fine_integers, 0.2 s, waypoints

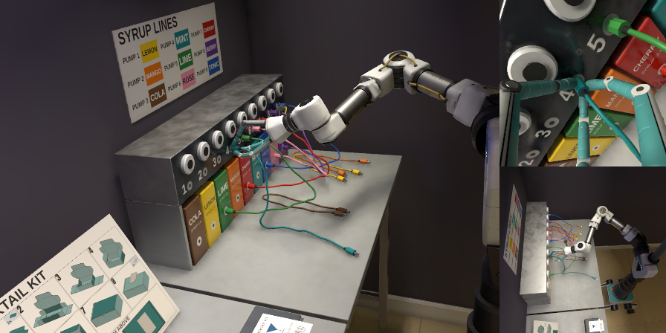R 776 -161 1118, 89 -1 -46, -46 -1 -89, 10, tips 0 -15 196, 8 6 198, -7 6 198. Base. Camera 128 1101 1681, 40 -82 -41, -91 -39 -10
77552,-16134,111778,-15532,15545,-9569,989,0,-1539,19557,762,581,19784,-667,615,19787,0,0,0

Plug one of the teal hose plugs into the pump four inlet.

77612,-16112,111728,-15577,15576,-9529,4471,0,1123,18503,-2891,-1557,17584,2884,-1573,17588,-23,-3,-1
